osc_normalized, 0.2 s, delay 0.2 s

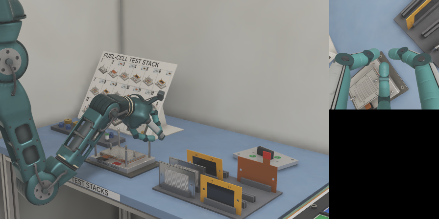R 545 83 123, 67 11 -73, -60 -51 -62, 19, tips 0 -18 153, 15 9 152, -16 9 152. Base. Camera -216 -1256 641, 49 83 -27, 86 -51 0

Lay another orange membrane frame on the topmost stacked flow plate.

[0.109, -0.146, -0.002, -0.048, 0.210, -0.080, 0.74, 0.000, 0.000, 0.000, 0.000, 0.000, 0.000, 0.000, 0.000, 0.000, 0.000, 0.000, 0.000]
